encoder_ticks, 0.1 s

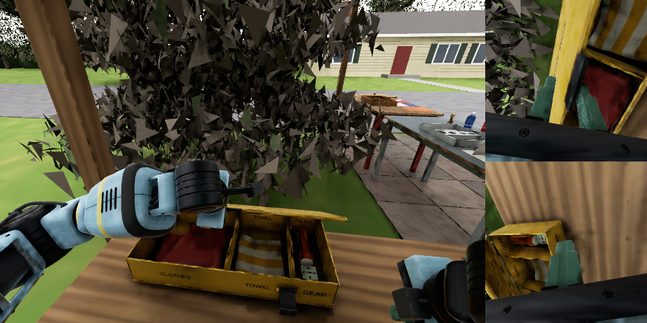R joints 96 39 -69 127 -116 97 -24, 452 -126 230, 41 11 -91, -87 -24 -42, 0. L joints 91 46 -62 123 39 -102 -16, 546 239 274, 69 18 -70, -68 -17 -71, 28. Torso joints 456. Base. Head 22 26. Camera 168 35 603, 83 34 -44, 38 -93 0
3140,2494,1263,3498,732,3149,1775,0,3081,2566,1348,3443,2496,893,1869,28,456,0,0,2048,2299,2345

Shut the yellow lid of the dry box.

3140,2494,1262,3498,731,3149,1775,0,3049,2576,1334,3484,2473,886,1899,28,456,0,0,2048,2299,2345
